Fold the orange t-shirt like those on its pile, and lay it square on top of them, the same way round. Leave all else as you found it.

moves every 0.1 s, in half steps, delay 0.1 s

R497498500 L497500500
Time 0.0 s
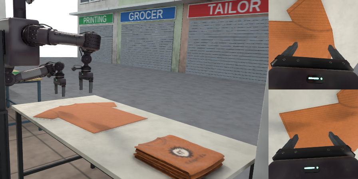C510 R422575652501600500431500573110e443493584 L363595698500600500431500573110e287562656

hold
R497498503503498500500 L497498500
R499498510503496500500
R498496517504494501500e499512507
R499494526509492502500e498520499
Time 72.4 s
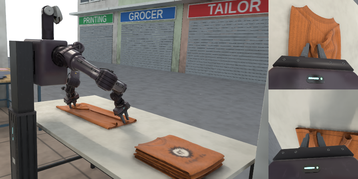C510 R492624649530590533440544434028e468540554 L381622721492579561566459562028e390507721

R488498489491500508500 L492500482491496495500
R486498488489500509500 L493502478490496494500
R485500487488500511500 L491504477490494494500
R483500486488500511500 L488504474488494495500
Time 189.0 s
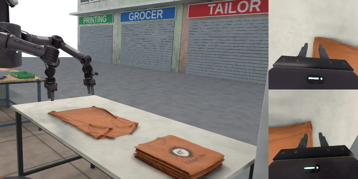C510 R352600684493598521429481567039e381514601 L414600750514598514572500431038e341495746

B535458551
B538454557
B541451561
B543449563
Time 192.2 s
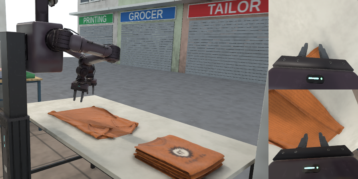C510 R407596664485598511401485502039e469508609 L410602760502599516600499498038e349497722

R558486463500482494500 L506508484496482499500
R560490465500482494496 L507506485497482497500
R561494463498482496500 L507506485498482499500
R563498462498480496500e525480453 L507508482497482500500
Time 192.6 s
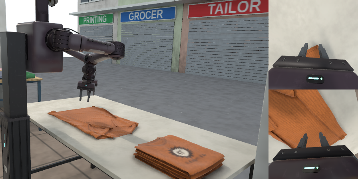C510 R418593658487599509401488490042e476503599 L411604757501599513600498510038e351499721

R565498461500480494506e524476452 L507508482496480499500
R567498460500482494500e519478453 L509508484496480499503
R565500459498482496500 L509508484496480499500
R565502459498480496500 L509508484497480497500
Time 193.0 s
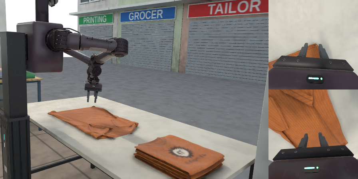C510 R432593650489599506403491476038e481498588 L413606754500599511597497524038e353502720

R565504461500480494500 L507508485497482497500
R563504462500480494500 L506510484496482499503
R563504462498482496500 L506510484496482499496
R564506463498482496500e506486463 L507510485497482500500
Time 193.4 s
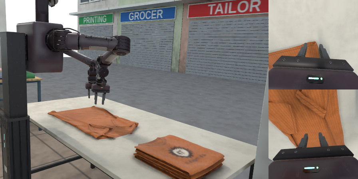C510 R448594640492600504409494460038e484496577 L415609751500600507592497540042e355504719

R563508464500482494500 L507508485497482500500
R559508466500484494503 L507508485497482497505
R554508468498484496500 L505508485497484497500
R552510468500484497500 L503510487496484499500
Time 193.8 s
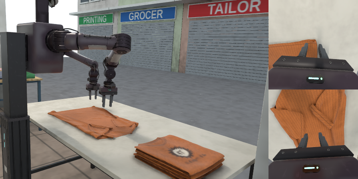C510 R462595632495600502415497448038e485494567 L417611748500600504585498553037e357507718

R550510470501486496500 L505508488497484500500
R549510471500486494497 L505508488498486499500e521506491
R545508473498486496500 L505506488498488499500
R539508476500488497500 L504506490498488499500
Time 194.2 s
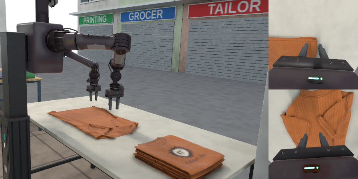C510 R474598626497600501421499438041e484493561 L419613746500600502578499562037e359509717

R534506479500490497500 L502508491497490500500
R529504482500492497500 L502504491498492499500
R518502489 L501500496498494499500
hold
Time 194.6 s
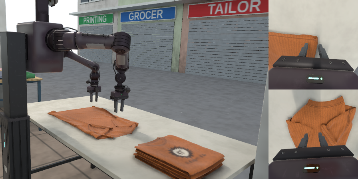C510 R482600621499600501427500432037e484493557 L420615744500600501573500568037e360510716

L497498497
R497498500
hold
hold
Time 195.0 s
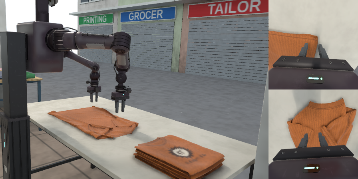C510 R483600620499600501427500432037e484493556 L420615744500600500572500569037e360510716

R497498500 L494498500
R496498502
hold
hold
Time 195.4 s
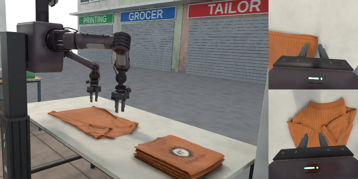C510 R483600621499600501427500432037e484493557 L420615744500600500572500569037e360510716

hold
R492498491500498500503 L488494489
R485500484500498500497 L476492479
R483500480 L468490472
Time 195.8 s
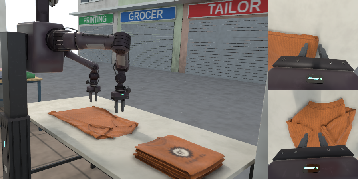C510 R482600620499600501427500431037e484493556 L419615744500600500572500569037e359510717

R483500477500500500495 L468488470
R481502476 L465488467
R480504474500500500490e499498489 L462490464
R480504472 L458492463
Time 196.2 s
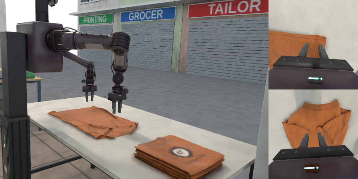C510 R478600616499600501428500431032e483493552 L412613737500600500572499569037e349508720

R478504470 L456490462
R475508468 L453490456
R476508466500500500496 L453490454
R476510466 L452492455
